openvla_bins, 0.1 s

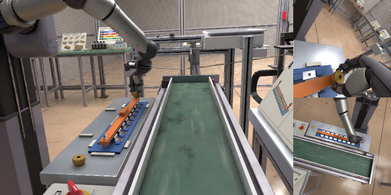R -40 -18 1019, 6 97 26, -44 -21 87, 22, tips 11 21 104, 21 56 105, 5 56 105, -8 34 52. Base. Camera 1138, -5 -96 -26

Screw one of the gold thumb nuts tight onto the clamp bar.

128 128 128 130 167 139 24 128 128 128 128 128 128 128 128 128 128 128 128 128 128 128
